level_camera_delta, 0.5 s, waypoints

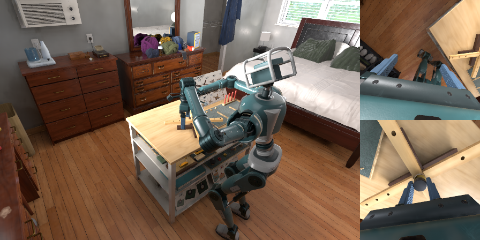R 139 865 1367, 1 100 -1, -12 -1 -99, 33. L 45 591 890, 0 100 0, 23 0 97, 110. Base. Camera 978, 1 55 83, 100 -3 0

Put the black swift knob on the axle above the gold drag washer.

R500504502501500501468 L500501501500500500500 B500500500
